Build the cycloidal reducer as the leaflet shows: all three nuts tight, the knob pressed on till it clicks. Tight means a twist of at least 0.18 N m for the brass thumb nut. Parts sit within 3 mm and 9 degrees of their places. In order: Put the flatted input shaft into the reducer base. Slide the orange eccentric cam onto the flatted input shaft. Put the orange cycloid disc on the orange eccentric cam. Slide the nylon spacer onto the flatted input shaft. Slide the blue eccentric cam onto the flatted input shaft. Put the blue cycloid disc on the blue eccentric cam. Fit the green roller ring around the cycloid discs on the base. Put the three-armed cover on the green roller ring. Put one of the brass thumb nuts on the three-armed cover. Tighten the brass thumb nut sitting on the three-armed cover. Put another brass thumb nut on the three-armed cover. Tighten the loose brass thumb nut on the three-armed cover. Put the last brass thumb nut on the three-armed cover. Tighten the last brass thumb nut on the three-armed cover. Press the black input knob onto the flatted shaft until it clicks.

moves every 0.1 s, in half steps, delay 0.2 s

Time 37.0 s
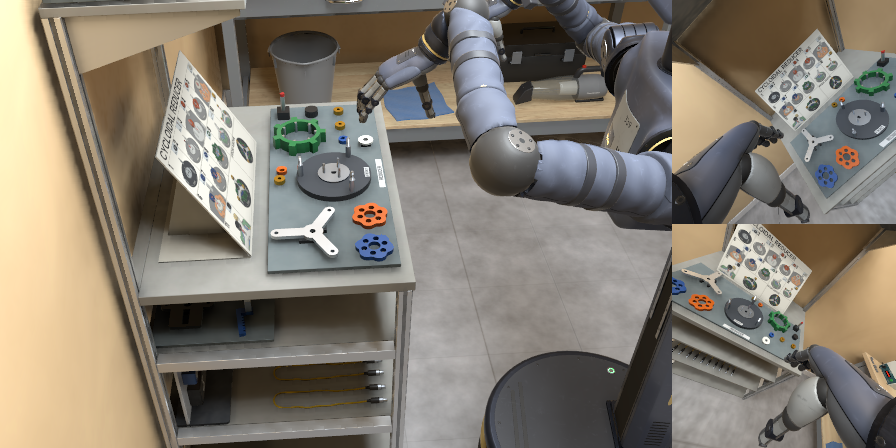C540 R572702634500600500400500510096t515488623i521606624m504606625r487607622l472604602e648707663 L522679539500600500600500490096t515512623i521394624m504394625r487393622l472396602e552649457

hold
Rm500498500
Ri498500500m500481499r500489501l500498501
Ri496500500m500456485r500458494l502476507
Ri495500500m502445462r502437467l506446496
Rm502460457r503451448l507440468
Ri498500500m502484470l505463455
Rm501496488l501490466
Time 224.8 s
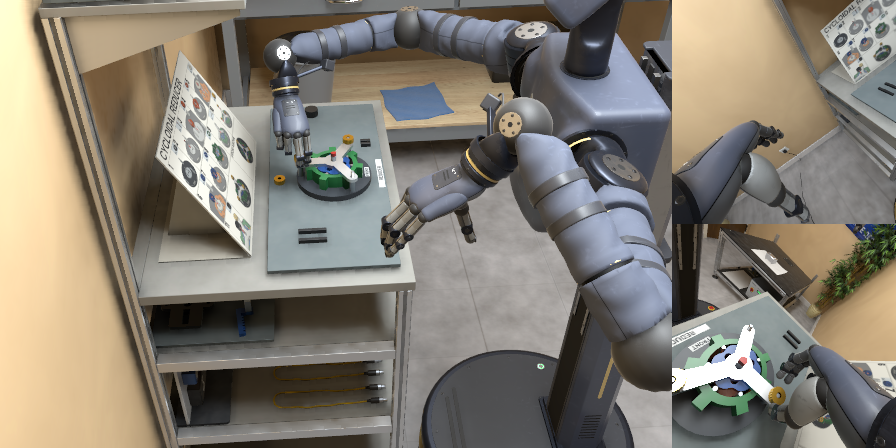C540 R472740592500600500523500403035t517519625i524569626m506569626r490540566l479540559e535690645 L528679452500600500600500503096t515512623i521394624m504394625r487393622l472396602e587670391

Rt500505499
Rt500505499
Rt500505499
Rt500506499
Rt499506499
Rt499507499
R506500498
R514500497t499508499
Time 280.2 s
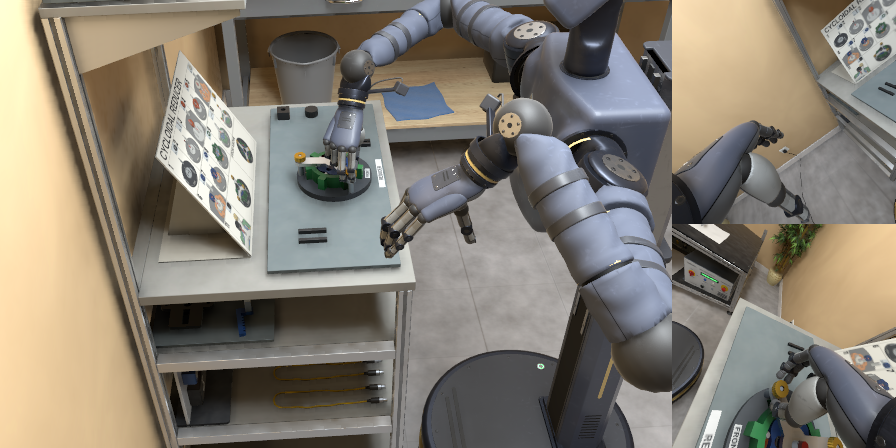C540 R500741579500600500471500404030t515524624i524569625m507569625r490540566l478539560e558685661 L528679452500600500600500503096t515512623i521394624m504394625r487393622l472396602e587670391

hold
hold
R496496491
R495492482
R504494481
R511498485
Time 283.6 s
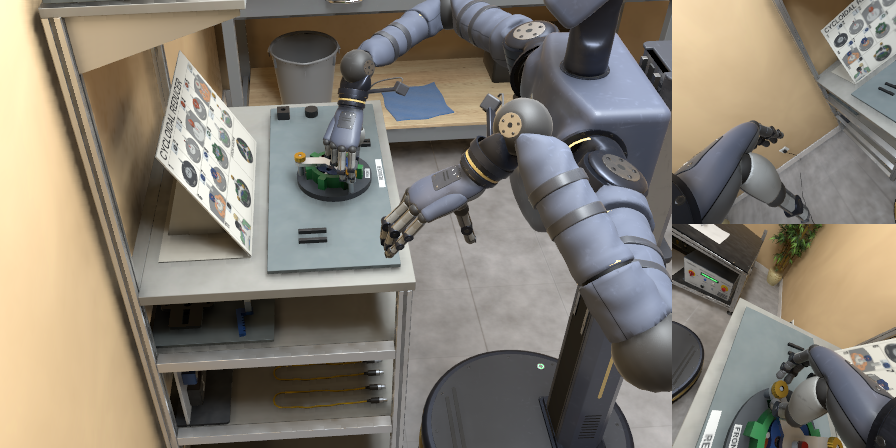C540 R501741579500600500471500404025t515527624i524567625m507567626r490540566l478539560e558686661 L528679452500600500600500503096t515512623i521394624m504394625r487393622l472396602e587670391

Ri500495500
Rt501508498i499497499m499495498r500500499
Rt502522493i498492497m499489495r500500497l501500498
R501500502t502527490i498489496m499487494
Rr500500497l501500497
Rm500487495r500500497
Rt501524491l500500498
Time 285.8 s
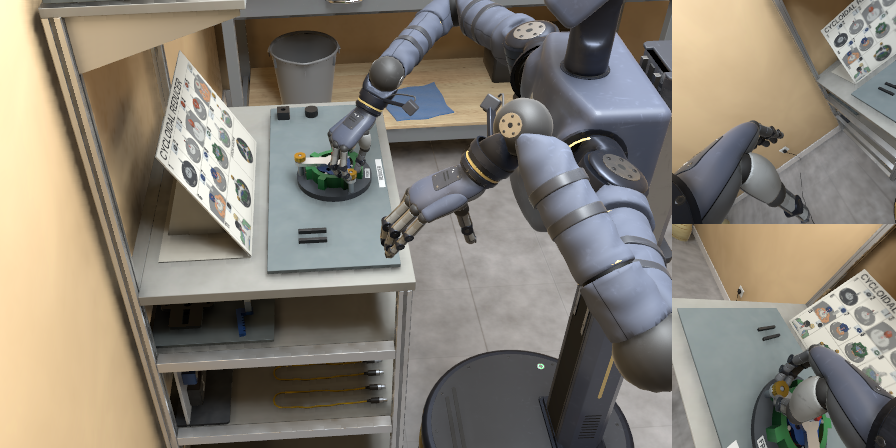C540 R501741579500600500416500446017t512532624i524563625m507565626r490542556l478541551e562685662 L528679452500600500600500503096t515512623i521394624m504394625r487393622l472396602e587670391

R500500500500538500500t507527489i498488495m499484492
R500498500500538500500t508531487i497486495m499482492
R500498500499540498500t509533485i497485494m499481491
R500498500501532497500
Rt510533485
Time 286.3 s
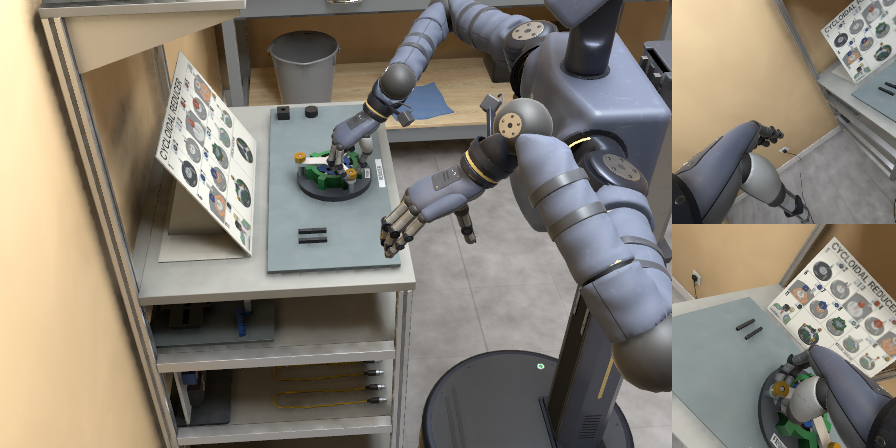C540 R501741579500600499402500482016t511532623i524562624m507565625r490543556l478541551e557688660 L528679452500600500600500503096t515512623i521394624m504394625r487393622l472396602e587670391

hold
hold
R501498502500510500500
R501498502500520500500t512533485
R500498500500526500500
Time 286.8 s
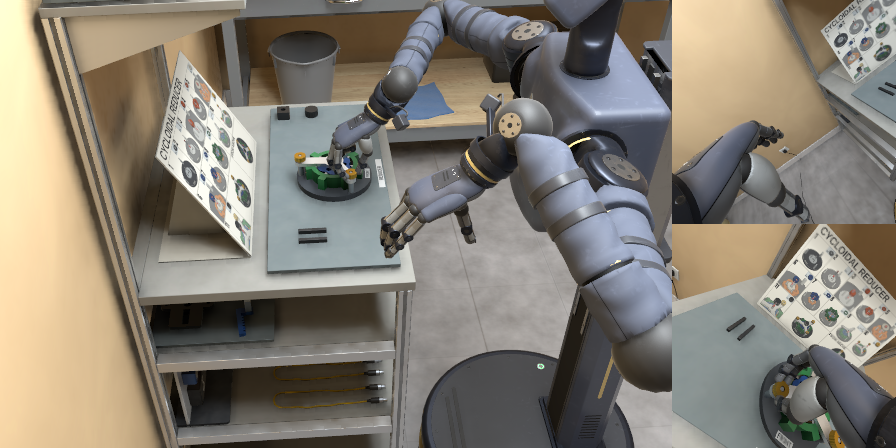C540 R501741579500600500401500489016t510532623i524561624m507565625r490543556l478541551e554689658 L528679452500600500600500503096t515512623i521394624m504394625r487393622l472396602e587670391

R500498500500524500500e478504487
R503498501500516500500t513533485m498480491
hold
Rt514533485
hold
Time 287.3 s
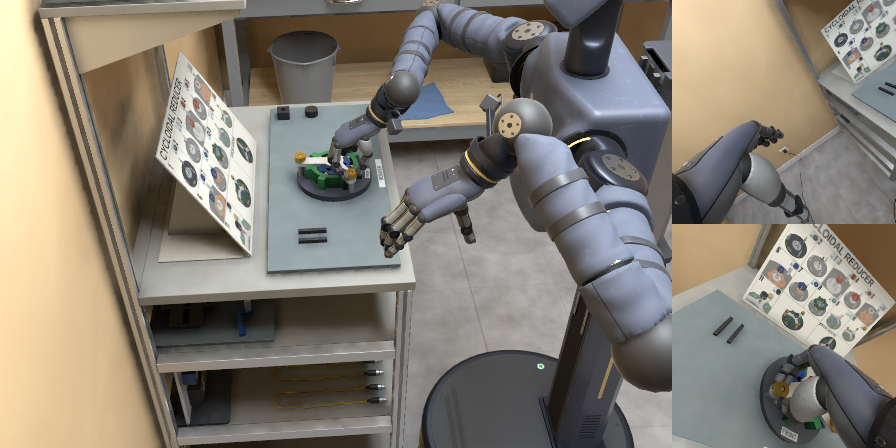C540 R501741579500600500400500502016t510532623i524561624m507565625r490543556l478541551e550691656 L528679452500600500600500503096t515512623i521394624m504394625r487393622l472396602e587670391

R501498502500502500500
R500498500500512500500t514534484m498480490
R502498499500520500500
R502500499500524500500
R501498502500524500500
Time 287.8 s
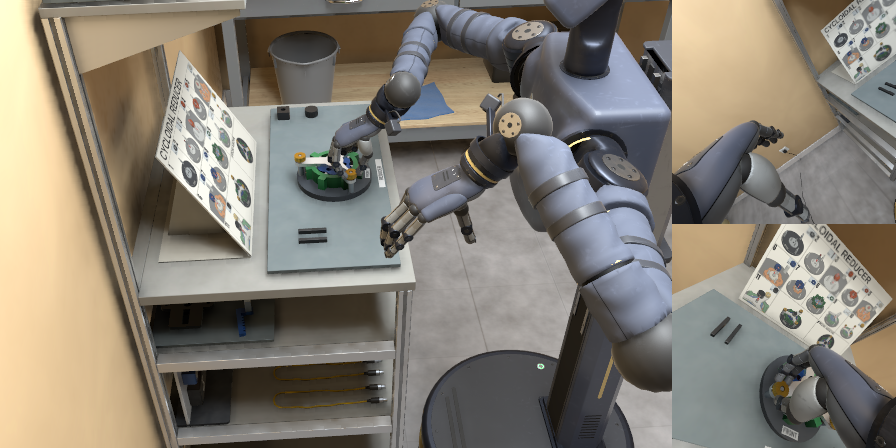C540 R501741579500600500400500509016t512532624i524561624m506565625r490543556l478541551e549691655 L528679452500600500600500503096t515512623i521394624m504394625r487393622l472396602e587670391

R501498502500516500500t515534484
hold
hold
hold
R503498501502512499500
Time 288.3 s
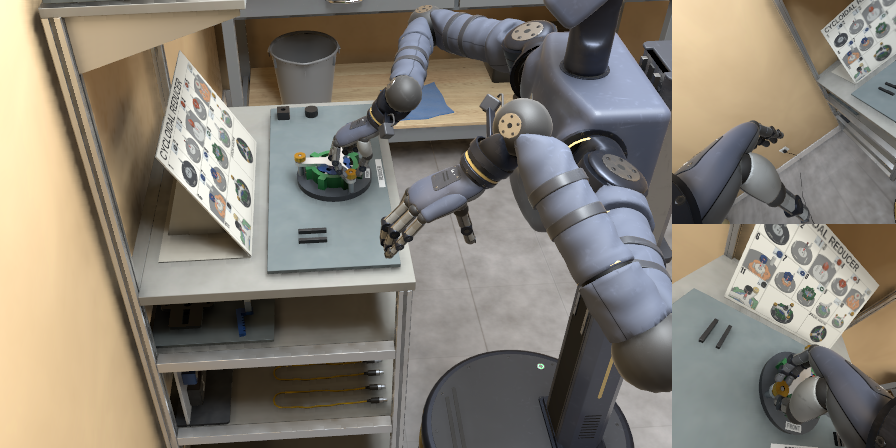C540 R501741579500600500402500520016t512532624i524561624m506564625r490543556l478541551e546693653 L528679452500600500600500503096t515512623i521394624m504394625r487393622l472396602e587670391

R503498501502524499500
R501500502500528500500t515534484i496484494
R503498501500526500500
R503498501500516500500
hold
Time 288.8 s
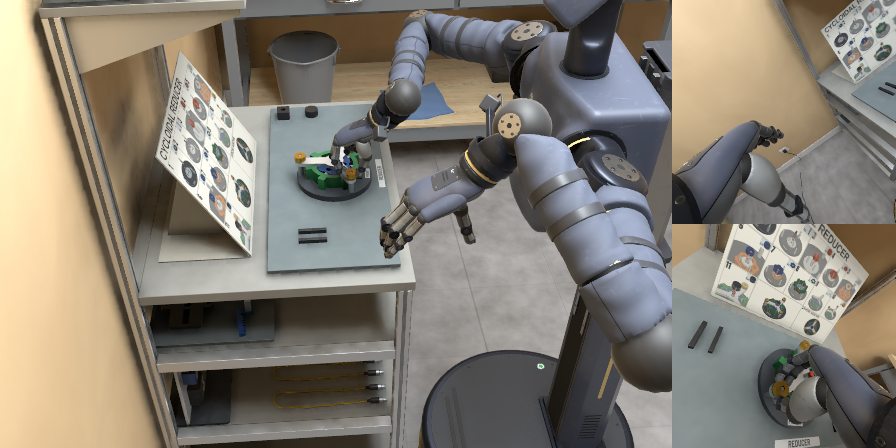C540 R501741579500600500406500535016t512532624i524562625m506565625r490543556l478541551e542695649 L528679452500600500600500503096t515512623i521394624m504394625r487393622l472396602e587670391

Rt516534483
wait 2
Rt513526489i498488495m499484493
Rt505509498i499496499m500494498
Rt500499500i500501500m500501500
Rt500498500i499502500m500502500
Rt501497500i499503500m500503500
Rt501496500i499503500m500503500
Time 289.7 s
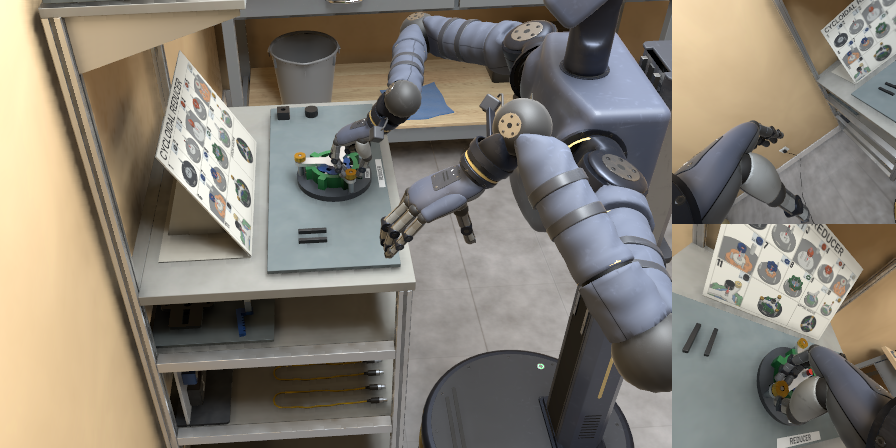C540 R501741579500600500407500537021t511530624i524565625m506567626r490543556l478541551e541695649 L528679452500600500600500503096t515512623i521394624m504394625r487393622l472396602e587670391

Rt502493500i500507500m500505499r500499502l501499504
Rt502494500i500507500m500502499r500498506l500499503
Ri500504501m500501500r500499504l501498506
Ri500499500l500499503
Rt501500500r500500502l500500503
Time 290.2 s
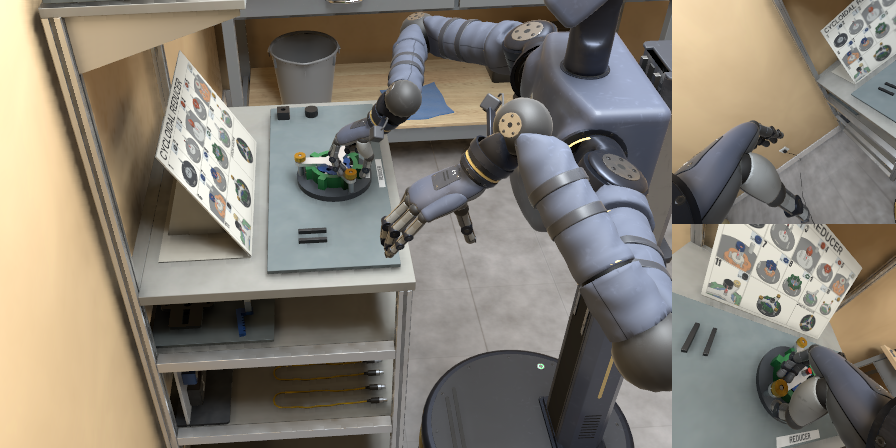C540 R501741579500600500407500538034t514523624i524573625m506571625r490541561l478540555e541695649 L528679452500600500600500503096t515512623i521394624m504394625r487393622l472396602e587670391

Rt501500501l500500502
Rr500500502
Rr500500502l501500502
Rr500500502
R500498500t500496500i500504501m500504500r500500502
R500482500t500495500i500505501m500505500e496486501
R500466504i500505500r500499501e497478503
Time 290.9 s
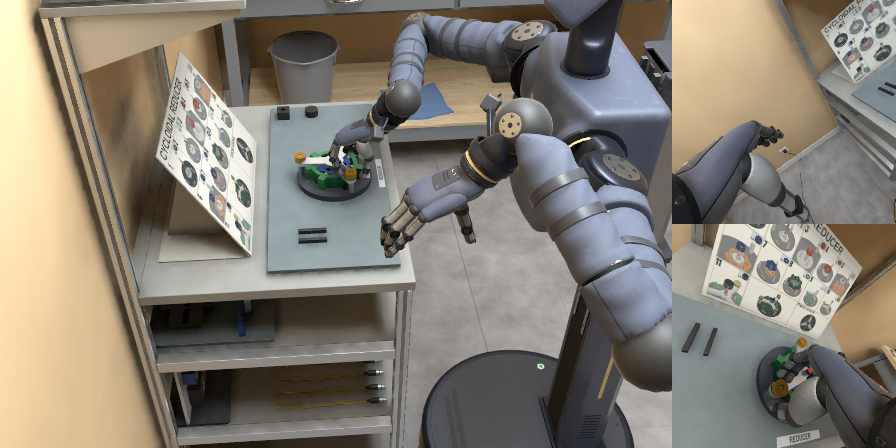C540 R501741579500600500407500538035t515522625i524572625m506572626r490541565l479540559e541695649 L528679452500600500600500503096t515512623i521394624m504394625r487393622l472396602e587670391

R492456524500502500500e513472518
R485458551e537468535
R476476578500502500500e565470552
R472498594500502500500e581474555
R470510601
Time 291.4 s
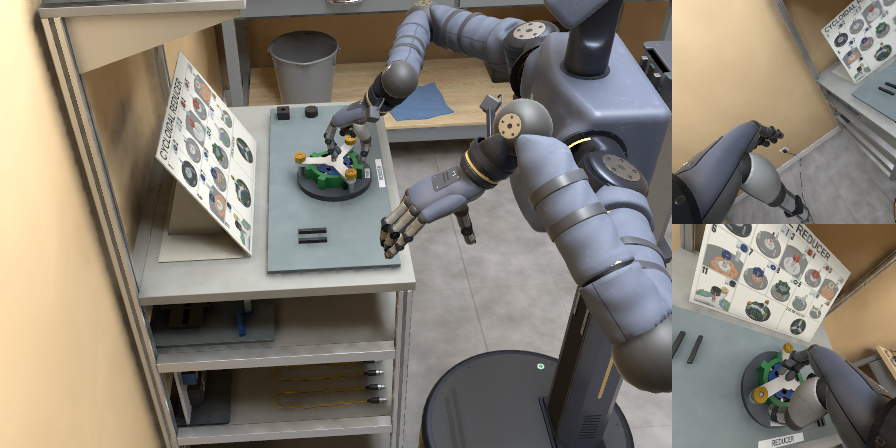C540 R498732588500600500408500539044t515518625i524577625m506576626r490540566l479540560e548688655 L528679452500600500600500503096t515512623i521394624m504394625r487393622l472396602e587670391

R470512600500502500500
R470510600500504500500
R470512600
R469512602501502502500
R470512601501502502500
